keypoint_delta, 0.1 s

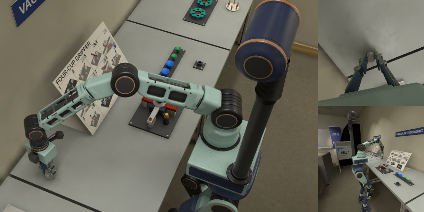R -381 1390 841, 0 100 0, 85 0 -53, 26. Base. Camera 1424, 3 76 65, 100 -4 0

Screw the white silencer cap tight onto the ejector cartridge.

R516474509521500485478500515
